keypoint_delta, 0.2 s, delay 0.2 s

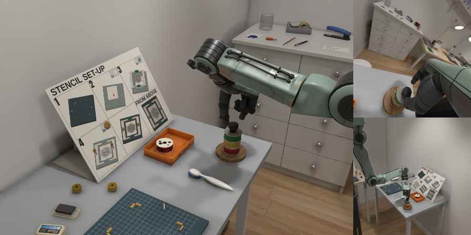R 176 522 896, -1 100 1, 84 0 55, 28, tips 18 24 148, 20 89 150, 8 53 81, -13 51 72. Camera 658, 0 50 86, 100 0 0

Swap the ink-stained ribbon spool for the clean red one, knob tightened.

R526462465449485556464486570t501492500i500510500m500500507r500498507
